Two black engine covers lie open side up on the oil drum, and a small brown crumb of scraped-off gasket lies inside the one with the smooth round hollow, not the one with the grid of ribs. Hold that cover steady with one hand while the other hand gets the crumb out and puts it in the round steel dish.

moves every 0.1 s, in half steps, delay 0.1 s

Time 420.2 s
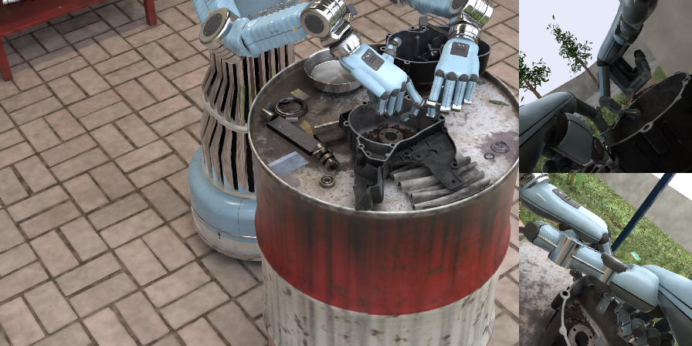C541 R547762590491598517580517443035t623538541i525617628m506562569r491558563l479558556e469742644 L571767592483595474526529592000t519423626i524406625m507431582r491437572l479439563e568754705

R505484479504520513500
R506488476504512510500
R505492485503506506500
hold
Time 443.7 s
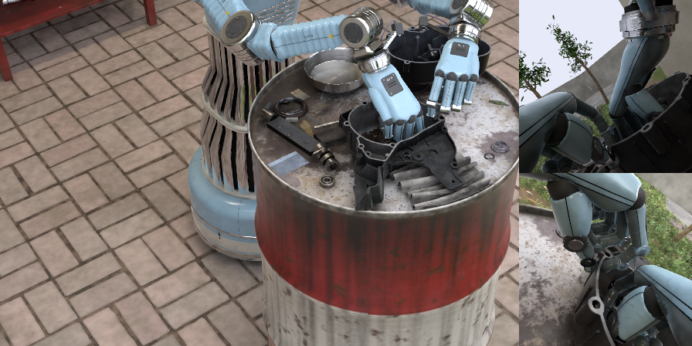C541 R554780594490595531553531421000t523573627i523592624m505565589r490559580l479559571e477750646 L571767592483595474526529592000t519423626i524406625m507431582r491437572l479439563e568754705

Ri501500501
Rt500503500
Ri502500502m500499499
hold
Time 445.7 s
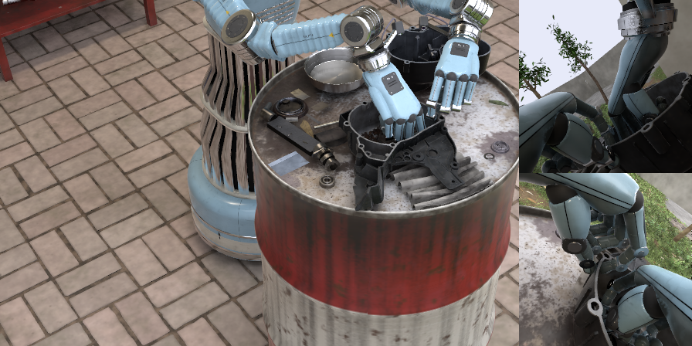C541 R554779594490595531553531421000t524581626i524594626m505565589r490559580l479559571e477749646 L571767592483595474526529592000t519423626i524406625m507431582r491437572l479439563e568754705

hold
Ri499498498
Ri499496497
Ri498495496
R499492499i499494496
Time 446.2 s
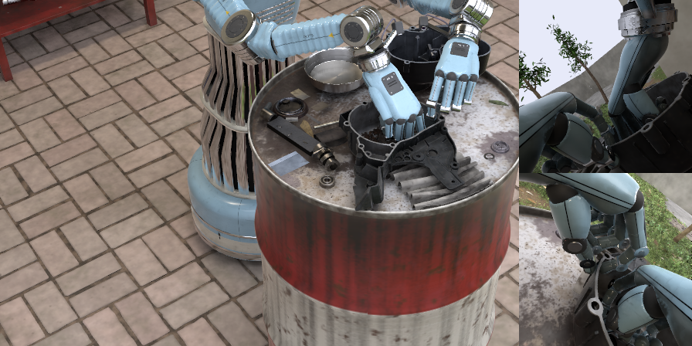C541 R554780594490595530553531421000t524580626i524593624m505565589r490559580l479559571e477750646 L572767592483595474526529592000t519423626i524406625m507431582r491437572l479439563e568754705

R497468497497498497500i499494497
R496442493495494494500i500494498
R491428490494488497500i500497500
R485430484496482498500i500499501
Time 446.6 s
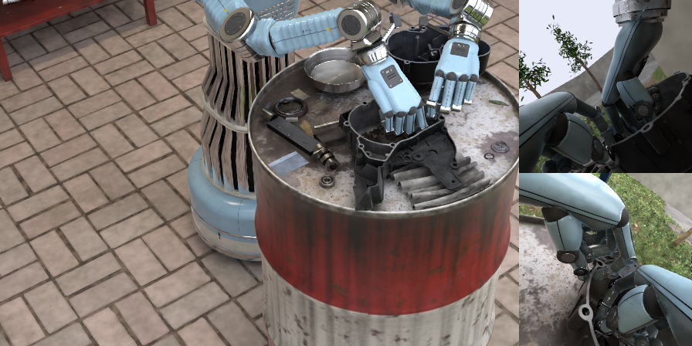C541 R554771593492596528556527422000t524580626i524592624m505565589r490559580l479559571e477744646 L571767592483595474526529592000t519423626i524406625m507431582r491437572l479439563e568754705

R481442476496478501500
R479458471496478504500i500499500
R482472471498482504500
R486484478497488503500
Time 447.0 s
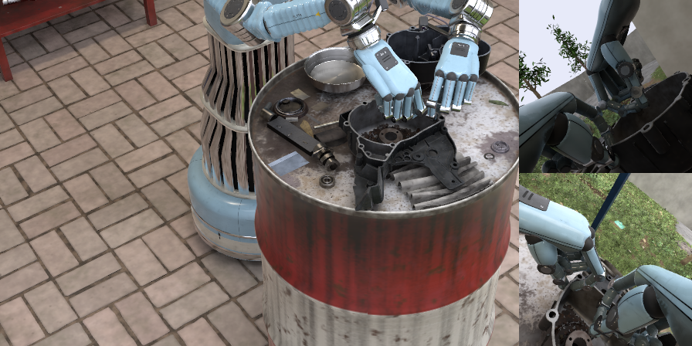C541 R550760587486596524567526431000t524580626i524593625m505565589r490559580l479559571e480734648 L571767592483595474526529592000t519423626i524406625m507431582r491437572l479439563e568754705

R493492490
R497498497499498501500
hold
hold
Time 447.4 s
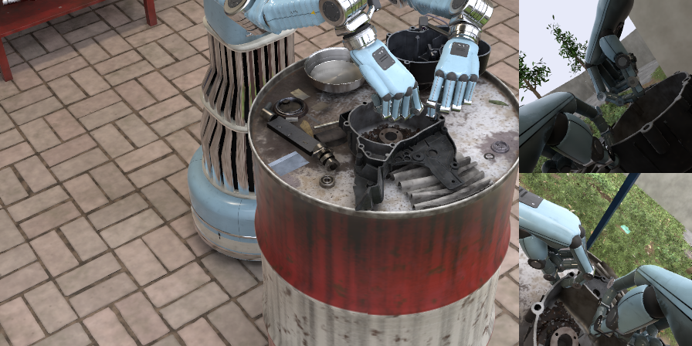C541 R548759585484596522570527434000t524580626i525593625m505565589r490559580l479559571e481732648 L572767592483595474526529592000t519423626i524406625m507431582r491437572l479439563e568754705

Rt501503499
hold
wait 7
Rt492494501i494507502m502503495r500502495l501501494
Ri492509502
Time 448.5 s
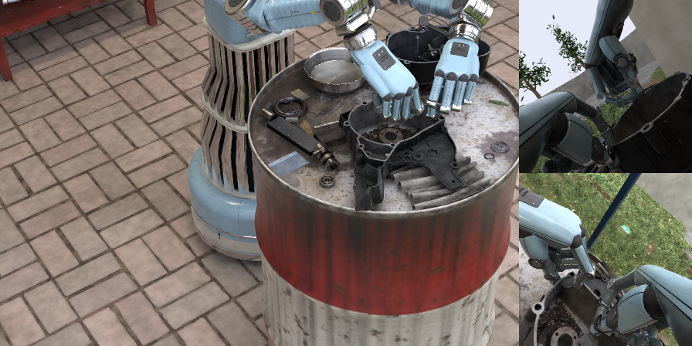C541 R548759585484596522570527434000t523580626i524595626m506565588r490559579l479560570e481732648 L571767592483595474526529592000t519423626i524406625m507431582r491437572l479439563e568754705

Rt495493501
Rt497497500l501500497
Rr500501499
Rm500501499l501500498
Rr500501499l500500498
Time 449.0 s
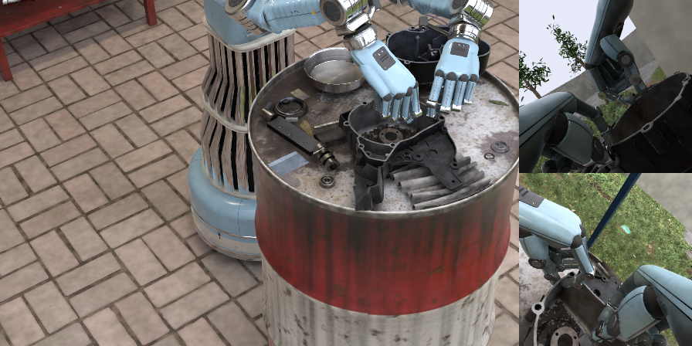C541 R548759585484596522570527434000t519576626i517603627m507567584r491562574l479560563e481732648 L571767592483595474526529592000t519423626i524406625m507431582r491437572l479439563e568754705

Rm500501499r500501499
Rr500501499
Rr500501499
Rm500501499r500501499
Rt504497501i503489497
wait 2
Ri502497499
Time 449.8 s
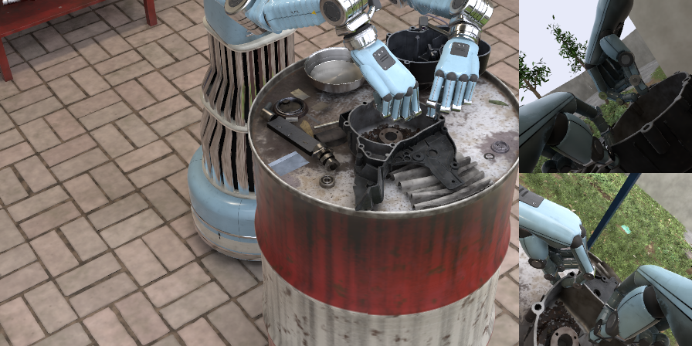C541 R548759585484596522570527434000t522573627i520593624m507568583r491563573l479560563e481732648 L571767592483595474526529592000t519423626i524406625m507431582r491437572l479439563e568754705

hold
hold
Ri501500500
Ri501500500
Ri501500500
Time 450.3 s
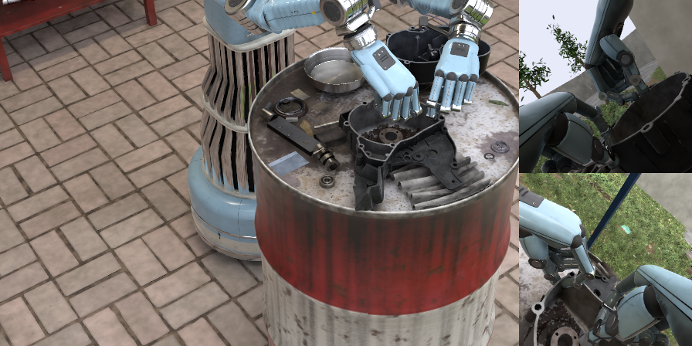C541 R548759585484596522570527434000t523573627i522592624m507568583r491563573l479560563e481732648 L571767592483595474526529592000t519423626i524406625m507431582r491437572l479439563e568754705

Ri501500500
Ri501500500
Ri501500500
Ri501500500
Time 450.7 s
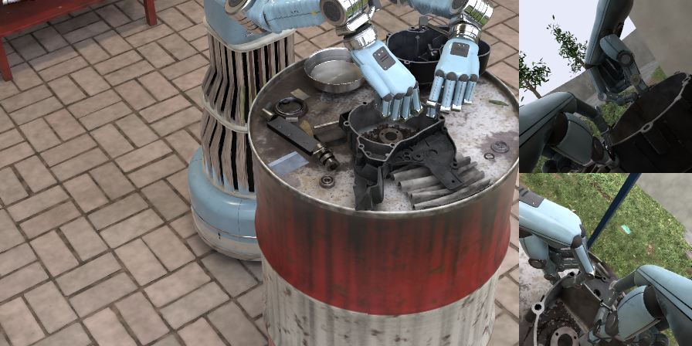C541 R548759585484596522570527434000t523573627i523592624m507568583r491563573l479560563e481732648 L571767592483595474526529592000t519423626i524406625m507431582r491437572l479439563e568754705

R504502507500506497500
R513510521503514494500
R517526531502522493500
R521540532500524494500
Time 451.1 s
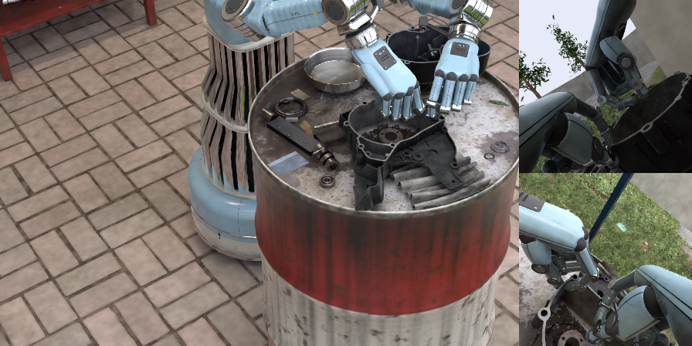C541 R551761588490597524564525427000t523573627i524592624m507568583r491563573l479560563e477739646 L572767592483595474526529592000t519423626i524406625m507431582r491437572l479439563e568754705

R518554526499522496500
R516564518497516497500
R509562510499510499500
R504548507
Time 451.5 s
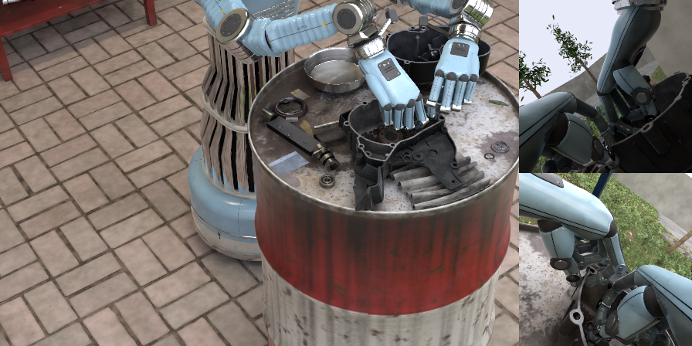C541 R555776592495597523554522419000t523573627i524592624m507568583r491563573l479560563e474750645 L572767592483595475526529592000t519423626i524406625m507431582r491437572l479439563e568754705

R501530504
R500512503500500500500
hold
hold
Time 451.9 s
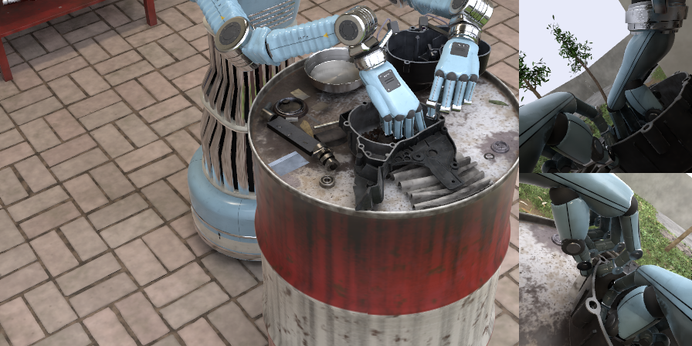C541 R555778593495597523554522419000t523573627i524592624m507568583r491563573l479560563e473753645 L571767592483595474526529592000t519423626i524406625m507431582r491437572l479439563e568754705

R500500500
R501502501
R500504503
R500504503
R499502501
R499502501
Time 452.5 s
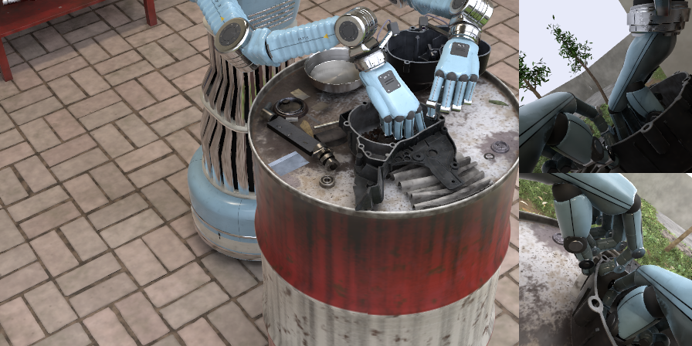C541 R555779593495597523554522419000t523573627i524592624m507568583r491563573l479560563e473754645 L571767592483595474526529592000t519423626i524406625m507431582r491437572l479439563e568754705

hold
hold
hold
R500500500501500501500
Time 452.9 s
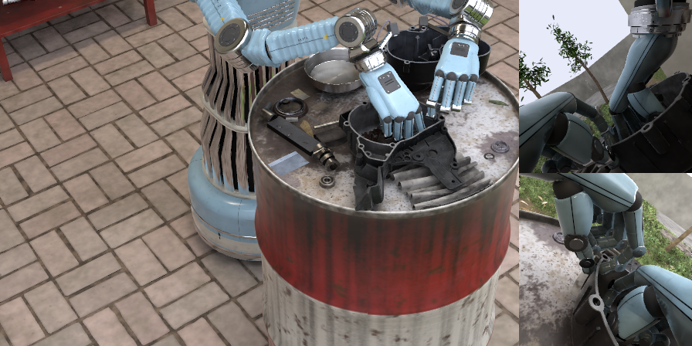C541 R555780593495597523554522419000t523573627i524592624m507568583r491563573l479560563e473754645 L571767592483595474526529592000t519423626i524406625m507431582r491437572l479439563e568754705

R500500500504500502500
R501500501504498502500
R500500503504498502500
R500502503504498502500
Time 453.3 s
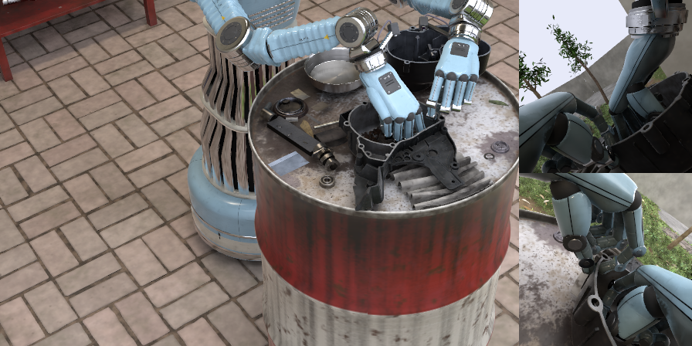C541 R555780593494596526555525420000t523573627i524592624m507568583r491563573l479560563e474753645 L571767592483595474526529592000t519423626i524406625m507431582r491437572l479439563e568754705

R499500501503498503500
R499500501503498503500
R499500501506496503500
hold
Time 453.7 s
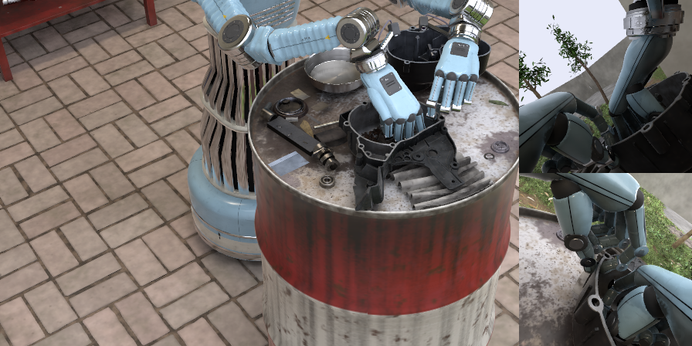C541 R554780594492596528555528422000t523573627i524592624m507568583r491563573l479560563e476751646 L571767592483595474526529592000t519423626i524406625m507431582r491437572l479439563e568754705

R500500503503498503500
hold
hold
R500498500
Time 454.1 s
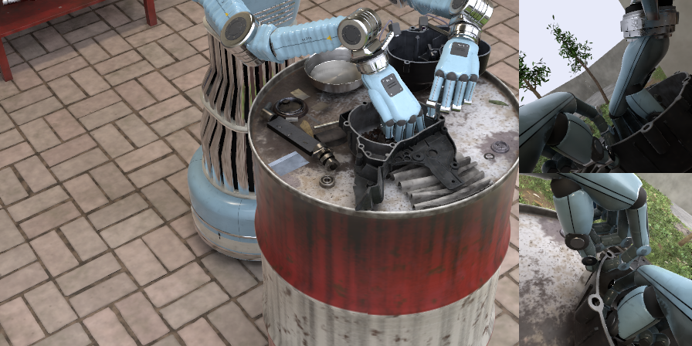C541 R554780594490595530556531423000t523573627i524592624m507568583r491563573l479560563e477751646 L572767592483595474526529592000t519423626i524406625m507431582r491437572l479439563e568754705

hold
hold
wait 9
R499500501
hold
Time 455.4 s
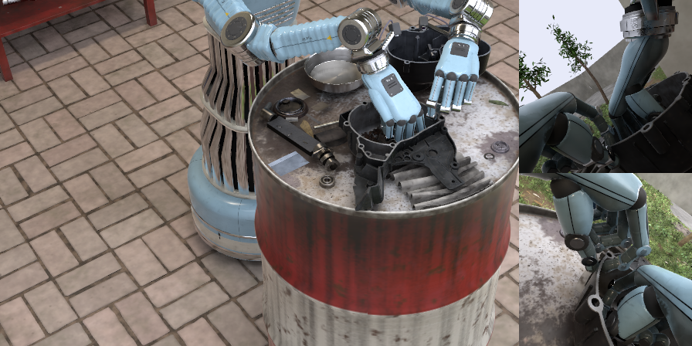C541 R554780594490595530556531423000t523573627i524592624m507568583r491563573l479560563e477751646 L572767592483595474526529592000t519423626i524406625m507431582r491437572l479439563e568754705

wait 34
Rt500501500
hold
hold
hold
hold
hold
hold
hold
hold
hold
hold
hold
Rt500501500
hold
hold
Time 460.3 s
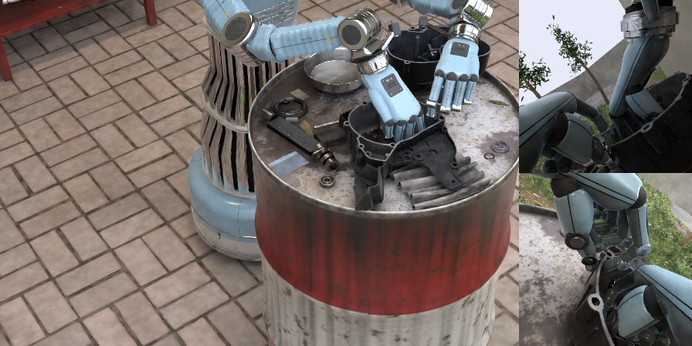C541 R554780594490595530556531423000t523574627i524592624m507568583r491563573l479560563e477751646 L571767592483595474526529592000t519423626i524406625m507431582r491437572l479439563e568754705

hold
hold
hold
hold
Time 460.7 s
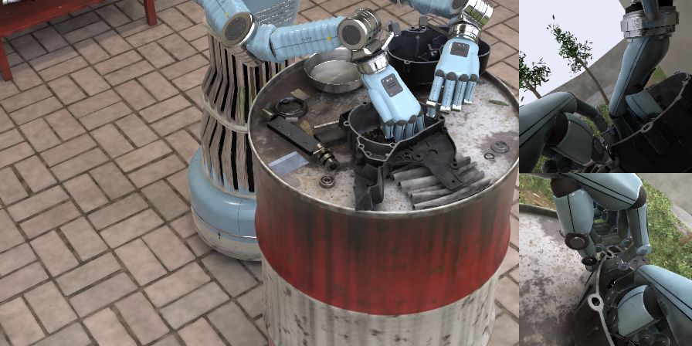C541 R554780594490595530556531423000t523575627i524592624m507568583r491563573l479560563e477751646 L571767592483595474526529592000t519423626i524406625m507431582r491437572l479439563e568754705

Rt500501500
hold
hold
R499498501t500502500
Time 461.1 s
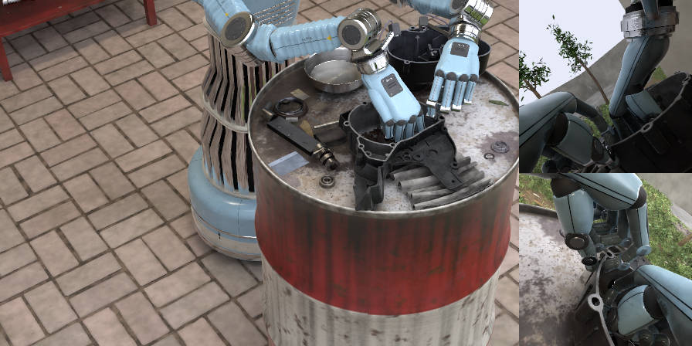C541 R554780594490595530556531423000t523575627i524592624m507568583r491563573l479560563e477751646 L571767592483595474526529592000t519423626i524406625m507431582r491437572l479439563e568754705

R500496500
R500494500t499500500
R500494500t500499500
R500492500
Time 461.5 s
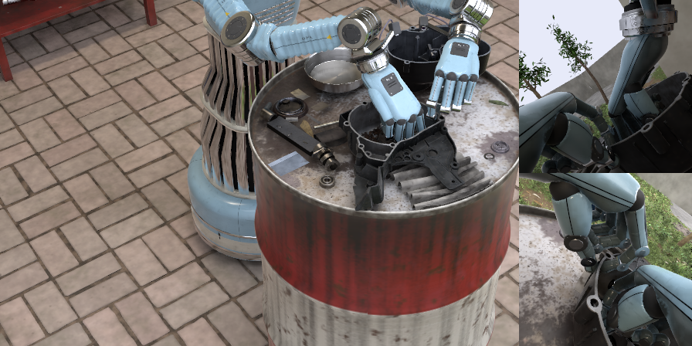C541 R554779594490595530556531423000t523576627i524592624m507568583r491563573l479560563e477750646 L571767592483595474526529592000t519423626i524406625m507431582r491437572l479439563e568754705

R500486500
R499466499499500499500t500499500
R497448494497500497500
R491438490496494498500
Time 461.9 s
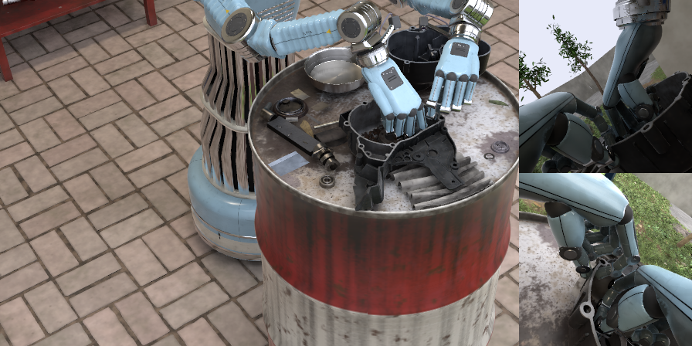C541 R554773593491595529556529423000t523574628i524592624m507568583r491563573l479560563e478746646 L571767592483595474526529592000t519423626i524406625m507431582r491437572l479439563e568754705

R487438485497488500500t500499500
R483446478497484500500
R480456472496480501500
R480470472494480503500
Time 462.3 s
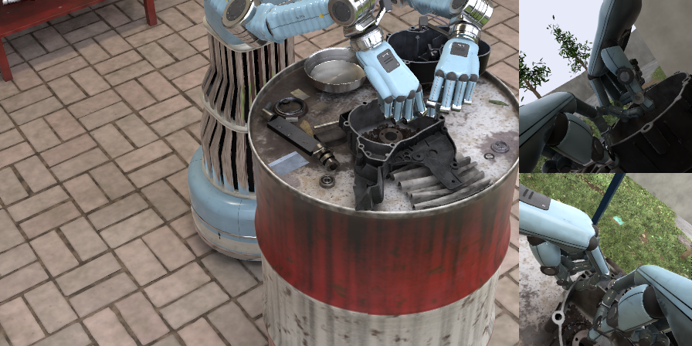C541 R550761588487596526565528430000t523573628i524592624m507568583r491563573l479560563e479737647 L571767592483595474526529592000t519423626i524406625m507431582r491437572l479439563e568754705

R484480477494486503500
R492490485496492501500
R497494494
hold
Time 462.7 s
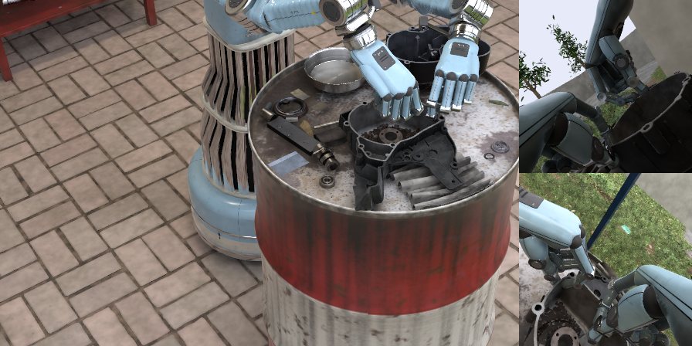C541 R548759584484596522570527434000t523573628i524592624m507568583r491563573l479560563e481732648 L571767592483595474526529592000t519423626i524406625m507431582r491437572l479439563e568754705

hold
Rt495500499i498503501m500501498r500500499
Rt493501499i493508503
hold
hold
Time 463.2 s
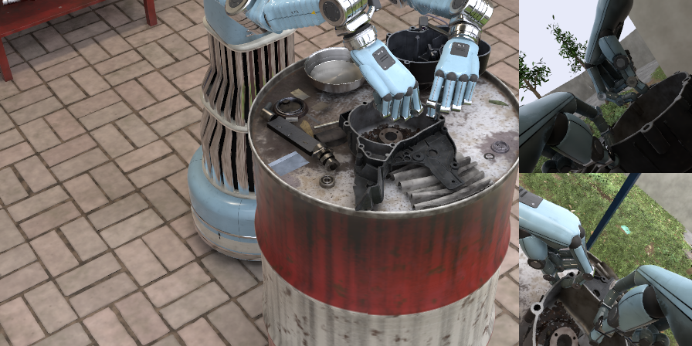C541 R548758584484596522570526434000t518573627i520597627m506569582r491563572l479560563e481732648 L571767592483595474526529592000t519423626i524406625m507431582r491437572l479439563e568754705

hold
Rt498500500
Rt498502500
hold
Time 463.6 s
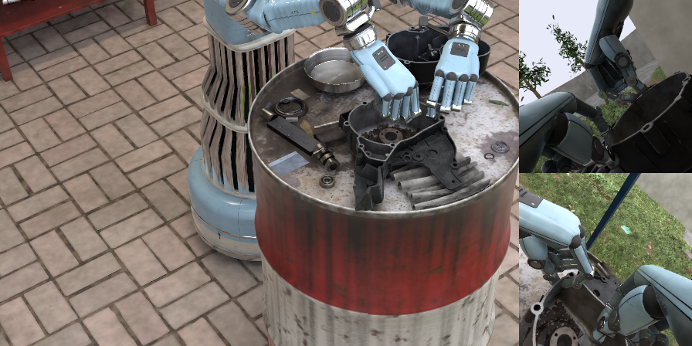C541 R548759584484596522570526434000t518576626i517600627m506569582r491563572l479560563e481732648 L571767592483595474526529592000t519423626i524406625m507431582r491437572l479439563e568754705

hold
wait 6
Rt505498500i503495498
hold
hold
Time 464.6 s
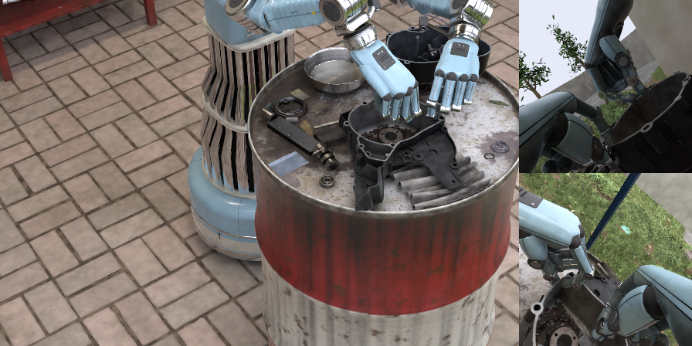C541 R548759584484596522570526434000t522576627i520597626m507569581r491563572l479560563e481732648 L571767592483595474526529592000t519423626i524406625m507431582r491437572l479439563e568754705

Ri502498500
hold
Ri502499500
hold
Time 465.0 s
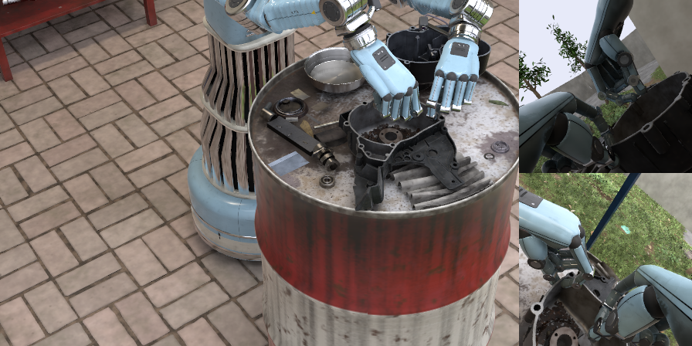C541 R548759584484596522570526434000t523575627i522595626m507569581r491563572l479560563e481732648 L571767592483595474526529592000t519423626i524406625m507431582r491437572l479439563e568754705

Ri502500500
hold
hold
Rt500499501i500497499
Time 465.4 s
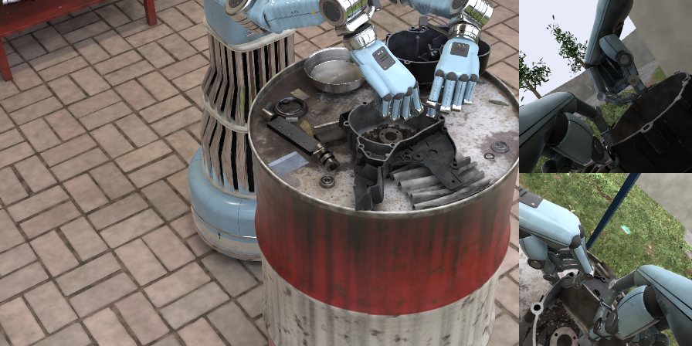C541 R548759584484596522570526434000t523575627i524595626m507569581r491563572l479560563e481732648 L571767592483595474526529592000t519423626i524406625m507431582r491437572l479439563e568754705

hold
Rt500499500
hold
hold
hold
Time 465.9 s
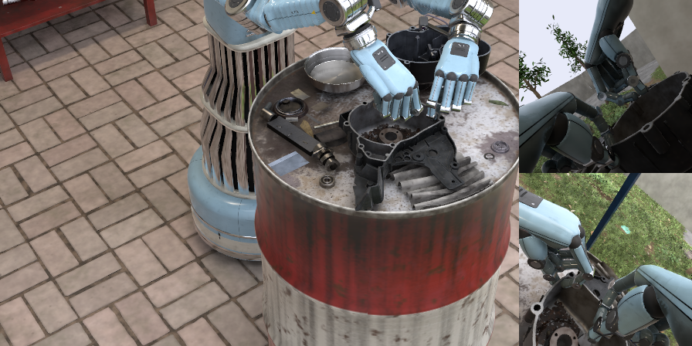C541 R548759584484596522570526434000t523574627i524592625m507569581r491563572l479560563e481732648 L571767592483595474526529592000t519423626i524406625m507431582r491437572l479439563e568754705

hold
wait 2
Rt500498500
hold
hold
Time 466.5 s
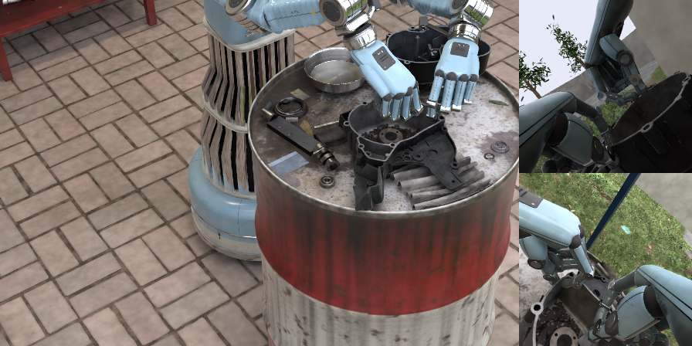C541 R548759584484596522570526434000t523573627i524592625m507569581r491563572l479560563e481732648 L571767592483595474526529592000t519423626i524406625m507431582r491437572l479439563e568754705

hold
hold
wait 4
R508508515502510496500
R515518529502520493500
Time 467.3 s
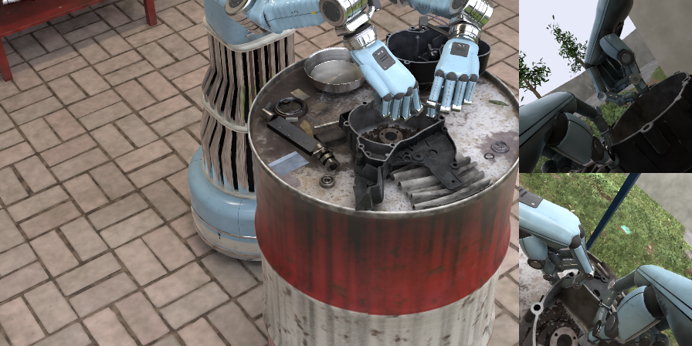C541 R550760586487596523567526430000t523572627i524592625m507569581r491563572l479560563e480734648 L571767592483595474526529592000t519423626i524406625m507431582r491437572l479439563e568754705

R519534534500524494500e470550484
R522546531499526496500
R519560524499522499500
R515566516499514501500
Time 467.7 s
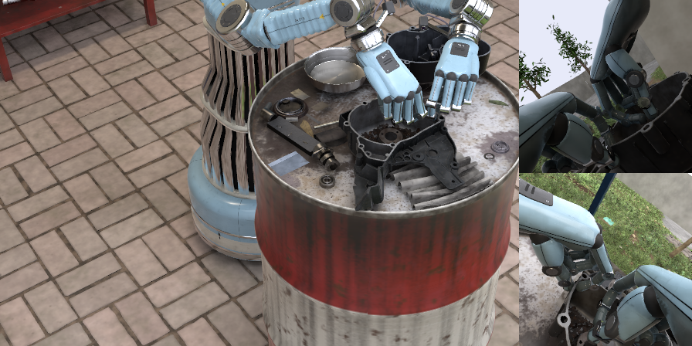C541 R554769592493597523555523420000t523572627i523592625m507569581r491563572l479560563e475745645 L571767592483595474526529592000t519423626i524406625m507431582r491437572l479439563e568754705

R508556509497506503500
R503540506499502501500
R498520504
hold
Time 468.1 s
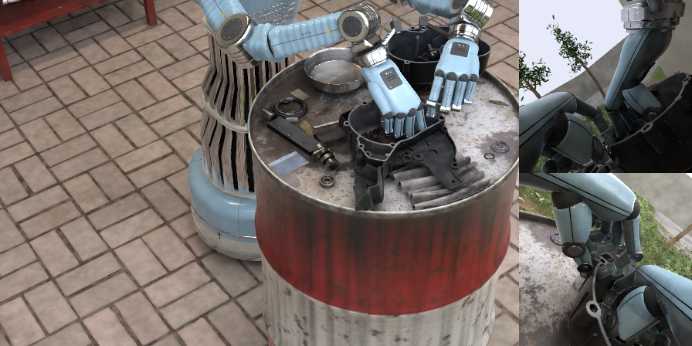C541 R555778593493597522553523418000t523572627i524592625m507569581r491563572l479560563e474751645 L571767592483595474526529592000t519423626i524406625m507431582r491437572l479439563e568754705

hold
R500500500
R500502500
R499504501
hold
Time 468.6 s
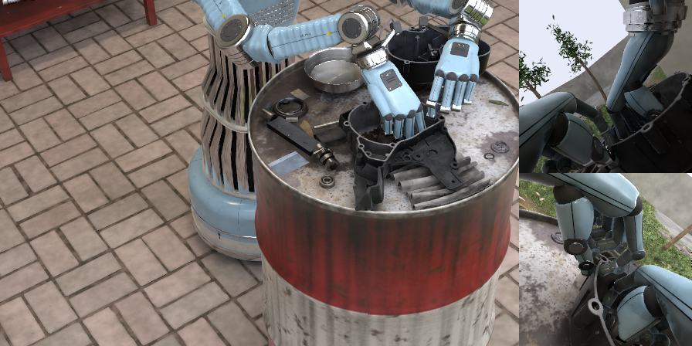C541 R555779593493597522553523418000t523572627i523592625m507569581r491563572l479560563e474752645 L571767592483595474526529592000t519423626i524406625m507431582r491437572l479439563e568754705

R499502501
R500502503
hold
R500500500
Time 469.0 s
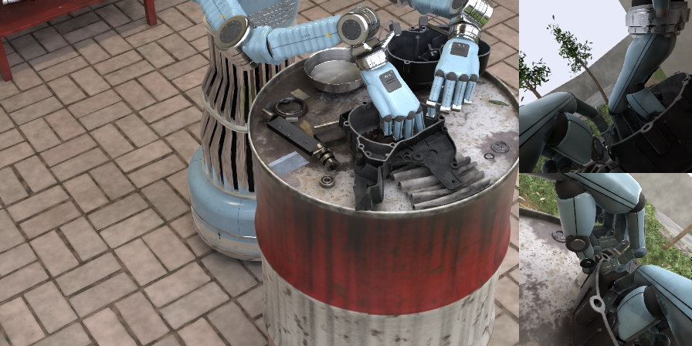C541 R555780593493597522553523418000t523572627i523592625m507569581r491563572l479560563e474752645 L571767592483595474526529592000t519423626i524406625m507431582r491437572l479439563e568754705

hold
hold
R499500501501500501500i501501499
R499500501504498502500
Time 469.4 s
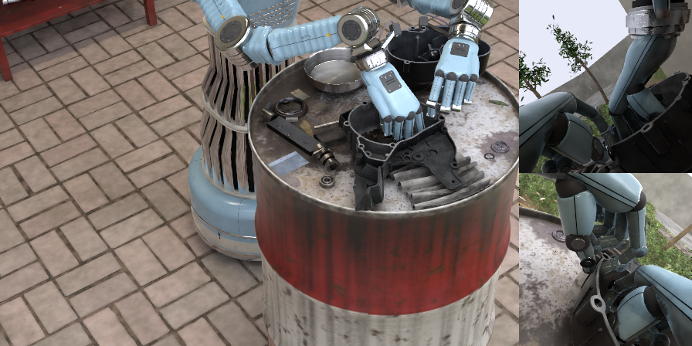C541 R554780593493597523553523418000t523572627i524592625m507569581r491563572l479560563e474752645 L571767592483595474526529592000t519423626i524406625m507431582r491437572l479439563e568754705

R500500503506496503500
R500500503506496503500i500501500
R500500503503496503500i500500501
R499500501503496503500i499500502
